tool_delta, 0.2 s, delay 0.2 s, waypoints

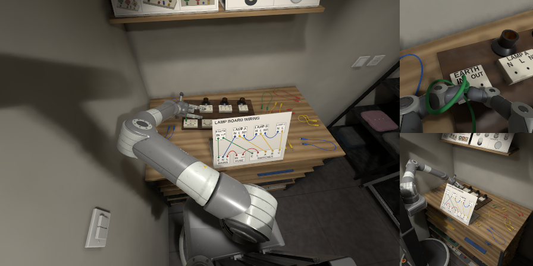R -92 820 788, 28 67 69, 93 0 -37, 4, tips 0 -16 158, 30 123 158, 0 11 161, -30 126 155. Base. Head -9 55. Camera 875, 0 82 57, 100 0 0

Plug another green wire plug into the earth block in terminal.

R493500501500499500496t500508495i500500500m500487493r500501499 B500500500 E502500
